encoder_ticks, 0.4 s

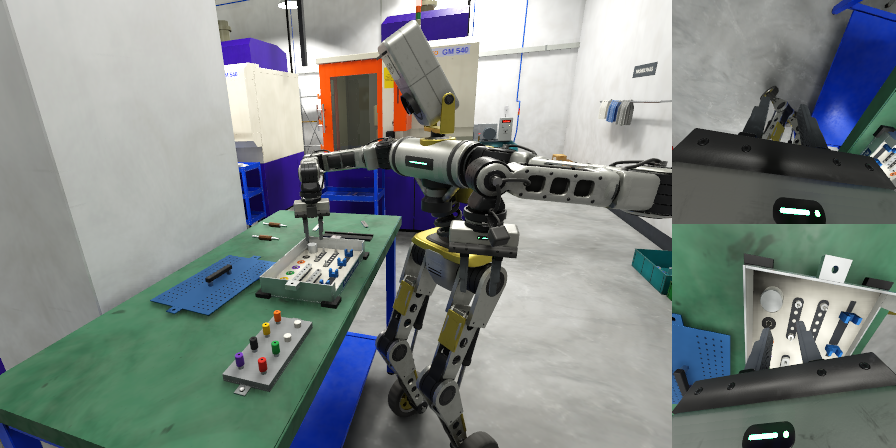R joints 77 55 -80 121 -96 93 1, 371 -201 86, 0 0 -100, -90 43 0, 33. L joints 106 94 -97 126 94 -98 -107, 301 385 147, 0 0 -100, 65 -76 0, 39. Torso joints 424. Base. Camera 798 775 478, -44 -84 -32, -88 48 -5
2928,2672,1138,3426,951,3111,2058,33,3249,3122,949,3483,3121,937,826,39,424,0,0,2048

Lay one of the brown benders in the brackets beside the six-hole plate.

2918,2819,1156,3311,968,3083,1504,33,3249,3122,949,3483,3120,937,827,39,424,0,0,2048
